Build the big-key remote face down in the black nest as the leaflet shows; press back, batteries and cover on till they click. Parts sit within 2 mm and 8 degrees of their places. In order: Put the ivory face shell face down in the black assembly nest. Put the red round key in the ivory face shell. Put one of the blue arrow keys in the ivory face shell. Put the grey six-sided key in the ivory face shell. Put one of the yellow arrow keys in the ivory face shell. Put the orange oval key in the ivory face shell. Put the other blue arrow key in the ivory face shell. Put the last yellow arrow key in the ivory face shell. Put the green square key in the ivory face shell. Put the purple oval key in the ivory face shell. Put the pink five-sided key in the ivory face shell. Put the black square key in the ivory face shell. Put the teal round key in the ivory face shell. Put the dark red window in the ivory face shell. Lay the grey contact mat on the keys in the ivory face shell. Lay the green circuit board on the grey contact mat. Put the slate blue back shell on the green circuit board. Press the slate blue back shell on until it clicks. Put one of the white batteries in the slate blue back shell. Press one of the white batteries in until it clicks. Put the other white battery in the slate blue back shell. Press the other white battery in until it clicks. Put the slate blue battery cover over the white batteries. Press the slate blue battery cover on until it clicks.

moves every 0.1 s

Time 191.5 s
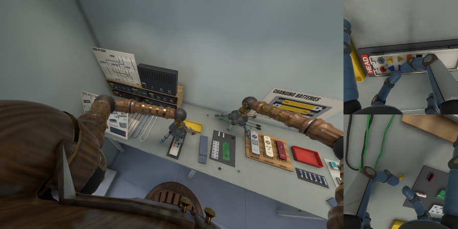C551 R622696375499600500428500431017t500481663i644500659m500518663r354500658e653586282 L513699354499600501533501406007t500513663i638500664m500487663r365500667e411610356 E520552

Li508500494r494500495
L500498499r495500496
L500495499r495500496
L499492499
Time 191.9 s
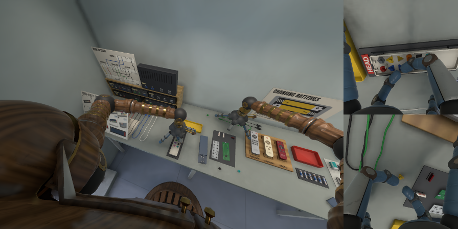C552 R622696375499600500428500431017t500481663i644500659m500518663r354500658e653586282 L513699354499600500533501406007t500513663i646500658m500487663r360500663e411610356 E520552

L499489499r495500496
L499486500r496500496
L499488500e501493504
Li500500499r496500496
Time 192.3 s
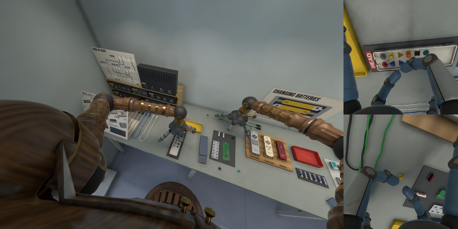C551 R622696375499600500428500431017t500481663i644500659m500518663r354500658e653586282 L513694354499600501533501406007t500513663i646500658m500487663r358500661e410607357 E520552

Lr497500497
Li501500499
L500499499
L498498500500502500500r497500497
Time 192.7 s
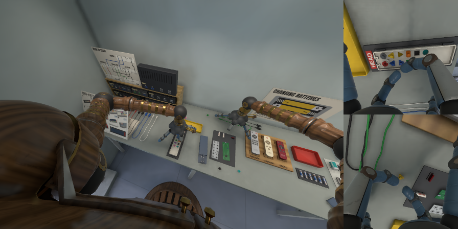C552 R622696375499600500428500431017t500481663i644500659m500518663r354500658e653586282 L513693354499600500533501406007t500513663i647500657m500487663r359500662e410607358 E520552

L496497503500505500500
L493495507500508499500r497500497
L489493510500511499500r497500497
L486492512500514500500r497500497
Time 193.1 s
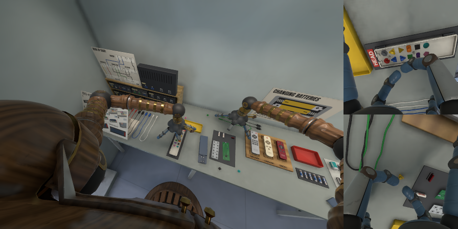C552 R622696375499600500428500431017t500481663i644500659m500518663r354500658e653586282 L510691357500600501522501402007t500513663i646500657m500487663r360500663e407603358 E520552

L485493514500516500500r497500497e490481503
L486495515499516499500r497500497e489481502
L485497515499516499500
L485498515499516499500r495500496
